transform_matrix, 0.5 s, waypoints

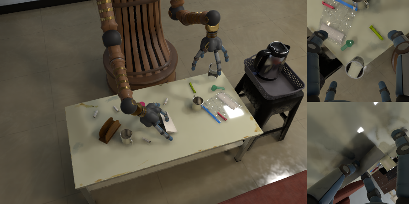R 744 -66 26, 3 68 -73, 3 73 68, 0, tips 0 -6 181, 118 0 176, 0 12 182, -118 0 176. L 520 300 165, 24 3 -97, 1 -100 -3, 195, tips 0 110 179, 110 0 179, 0 -110 179, -110 0 179. Camera 1488 -378 1240, -58 19 -79, 30 95 1
right matrix: -0.999 0.027 0.027 0.744 0.038 0.734 0.678 -0.066 -0.001 0.679 -0.734 0.026; gripper: 0.000; thumb: 0.000 -0.006 0.181; index: 0.118 0.000 0.176; middle: 0.000 0.012 0.182; ring: -0.118 0.000 0.176
left matrix: 0.970 0.005 0.242 0.520 -0.002 -1.000 0.030 0.300 0.242 -0.030 -0.970 0.165; gripper: 0.195; thumb: 0.000 0.110 0.179; index: 0.110 0.000 0.179; middle: 0.000 -0.110 0.179; ring: -0.110 0.000 0.179

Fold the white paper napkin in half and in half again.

right matrix: -0.999 0.031 0.017 0.744 0.035 0.932 0.360 -0.069 -0.005 0.361 -0.933 0.024; gripper: 0.004; thumb: 0.000 -0.015 0.177; index: 0.146 0.000 0.157; middle: 0.000 0.013 0.178; ring: -0.146 0.000 0.157
left matrix: 0.970 0.005 0.242 0.520 -0.002 -1.000 0.029 0.300 0.242 -0.029 -0.970 0.165
